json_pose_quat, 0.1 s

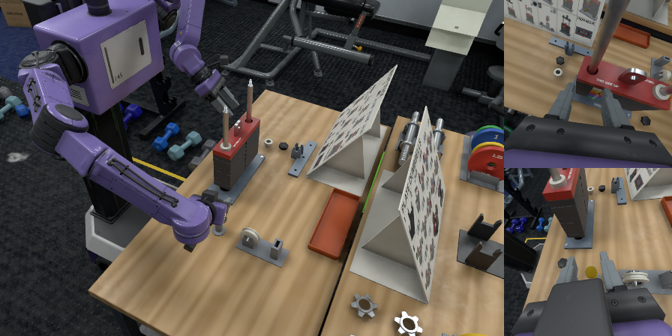R 581 -238 871, -15 81 -57, 98 18 0, 42. L 458 56 947, 68 11 -73, 16 -99 1, 48. Base. Camera 921 -806 1631, -29 66 -69, 90 44 5
{"right": {"position": [0.581, -0.238, 0.871], "rotation": [0.356, -0.568, -0.680, -0.297], "gripper": 0.042}, "left": {"position": [0.458, 0.056, 0.947], "rotation": [0.026, -0.926, -0.077, -0.367], "gripper": 0.048}, "base": [0.000, 0.000, 0.000]}

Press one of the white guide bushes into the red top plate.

{"left": {"position": [0.472, 0.107, 0.928], "rotation": [0.038, -0.925, -0.105, -0.362]}}
